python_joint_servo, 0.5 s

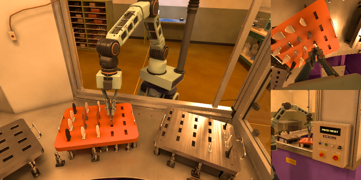R joints -8 32 3 83 1 59 -28, 601 113 183, 9 7 -99, -61 79 0, 5. Torso joints 421. Base. Camera 946 520 637, -66 -52 -54, -63 77 3
arm.servo_j([-0.136, 0.562, 0.051, 1.444, 0.026, 1.031, -0.487])
arm.gripper.move(0.005)
torso.move(0.421)
base.move(0.000, 0.000, 0.000)

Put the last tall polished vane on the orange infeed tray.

arm.servo_j([-0.137, 0.576, 0.052, 1.458, 0.025, 1.004, -0.486])
arm.gripper.move(0.000)
